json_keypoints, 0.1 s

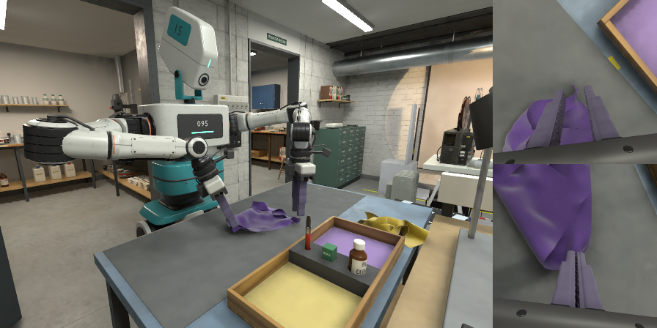R 392 -77 42, 20 36 -91, 88 -47 1, 2. L 497 123 51, 0 0 -100, 82 -57 0, 30. Base. Camera 892 -532 364, -68 70 -20, 72 70 -1
{"right": {"points": [368.3, -120.4, 151.0, 382.8, -71.9, 41.7, 401.9, -82.2, 41.8]}, "left": {"points": [496.5, 122.6, 171.2, 517.0, 108.6, 51.2, 476.1, 137.2, 51.3]}, "base": [0.0, 0.0, 0.000]}

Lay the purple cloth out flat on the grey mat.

{"right": {"points": [368.3, -120.4, 151.0, 383.5, -72.3, 41.7, 401.1, -81.8, 41.8]}, "left": {"points": [496.5, 122.6, 169.2, 516.9, 108.6, 49.2, 476.1, 137.3, 49.2]}, "base": [-0.1, 0.0, 0.000]}
